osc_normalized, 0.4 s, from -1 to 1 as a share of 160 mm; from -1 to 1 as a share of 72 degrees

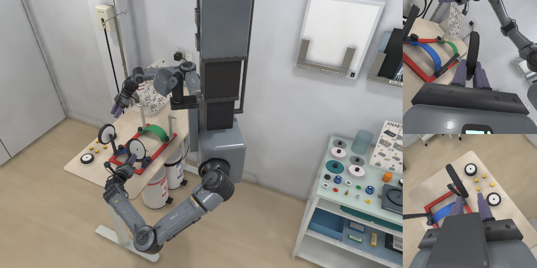R 526 -526 1137, 58 33 -74, 51 -86 2, 36. L 412 -161 1118, -36 -93 -4, -76 26 59, 20. Base. Camera 198 965 2228, -10 -75 -66, -99 14 -1

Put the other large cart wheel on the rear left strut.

[0.000, 0.000, 0.000, 0.000, 0.000, 0.000, 0.24, -0.320, -0.113, -0.061, -0.090, -0.307, -0.159, 1.00, 0.000, 0.000, 0.000]
